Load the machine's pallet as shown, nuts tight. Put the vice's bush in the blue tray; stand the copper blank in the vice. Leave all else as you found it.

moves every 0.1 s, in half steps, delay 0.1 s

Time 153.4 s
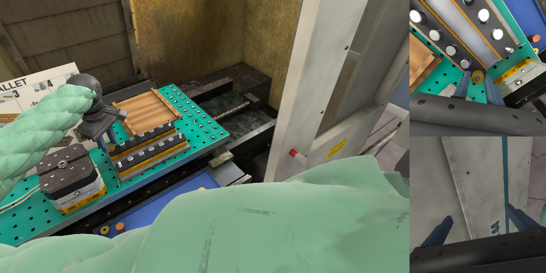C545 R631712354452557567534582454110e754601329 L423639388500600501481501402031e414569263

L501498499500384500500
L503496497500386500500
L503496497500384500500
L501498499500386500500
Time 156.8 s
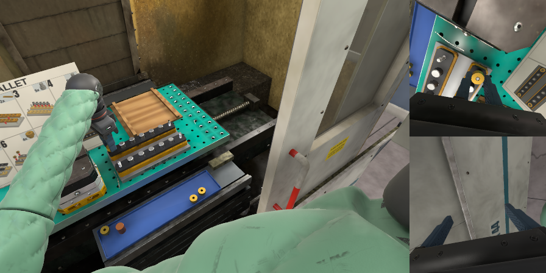C545 R631712354452557567534582454110e754601329 L421639387501600500440501580026e426592262

L500496497500618500500
L500496497500616500500
L500496497500618500500e480464505
L500496497500616500500
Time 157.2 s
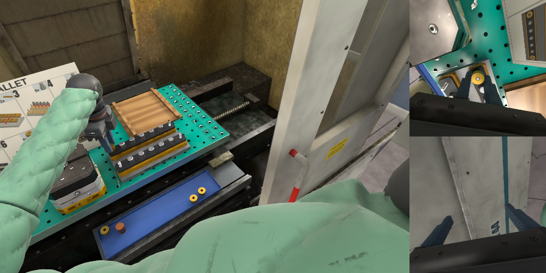C545 R631712354452557567534582454110e754601329 L421639388501600499519501598026e422586262

L501496499500618500500
L500496500501616501500
L500496500501618501500
L500496500500618500500
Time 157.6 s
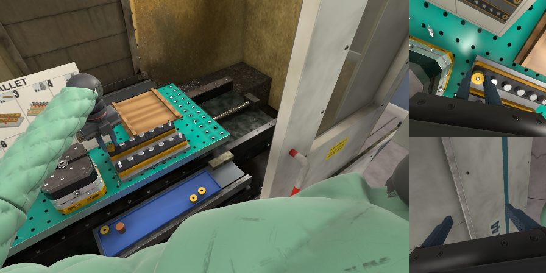C545 R631712354452557567534582454110e754601329 L421639389500600499586501551026e419580262

L500496500500614500500e487472510
L500496500500616500500
L501496499500618500500
L501496499500618500500
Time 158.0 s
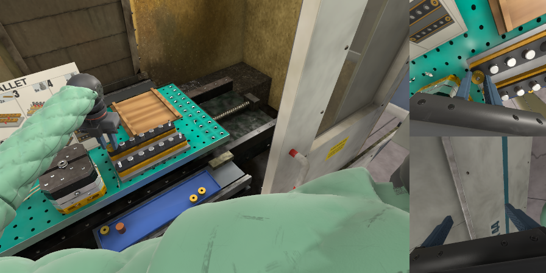C545 R631712354452557567534582454110e754601330 L422639389499600499598501481026e417575262

L501496499501618499500
L501496499501616499500
L501496499500618500500
L501496499500616500500e493478513
